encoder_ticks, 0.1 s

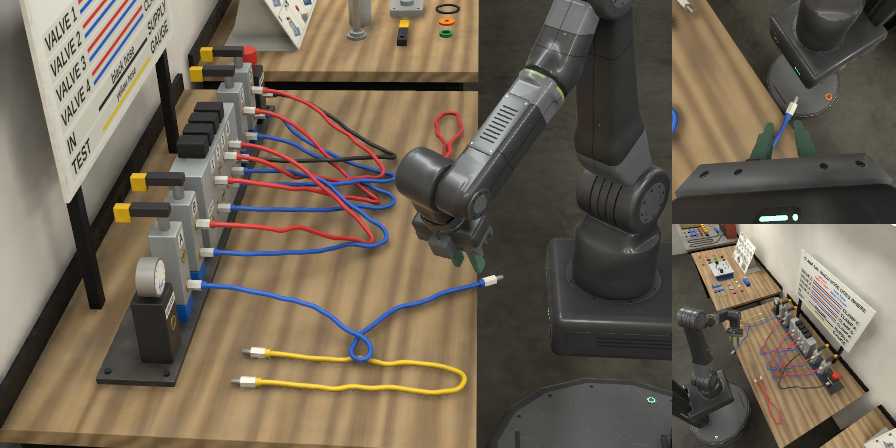R joints -49 25 99 -2 83 168, 316 188 58, -27 -36 -89, -88 48 7, 28. Torso joints 324. Base. Camera 302 1563 1025, 13 -83 -54, -99 -13 -5
1486,2327,3171,2027,2995,3955,28,324,0,0,2048

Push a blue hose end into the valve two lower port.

1476,2357,3175,1986,2939,3962,28,324,0,0,2048
